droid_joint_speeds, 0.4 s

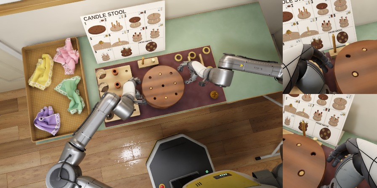R joints 67 58 -68 105 -120 50 -103, 617 -85 111, -6 42 -90, 100 3 -5, 56, tips 13 15 134, 25 89 135, 6 86 135, -11 44 70. L joints 63 68 -67 106 -113 44 -113, 616 160 111, -5 -42 -91, -100 2 5, 57, tips 13 -14 134, 26 -89 136, 7 -86 135, -11 -44 70. Torso joints 677. Base. Camera 423 217 1087, 17 -6 -98, -30 -95 0

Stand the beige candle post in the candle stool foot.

[-0.01, 0.04, 0.00, 0.00, 0.03, -0.02, -0.03, 0.34, -0.003, -0.017, 0.000, -0.001, 0.014, 0.000, 0.000, 0.018, 0.000, 0.000, 0.000, 0.002, -0.01, 0.04, 0.00, -0.01, 0.04, -0.03, -0.05, 0.33, -0.002, 0.017, 0.000, 0.000, -0.016, 0.000, 0.000, -0.017, 0.000, 0.000, 0.000, 0.005, 0.000, 0.000, 0.000, 0.000]
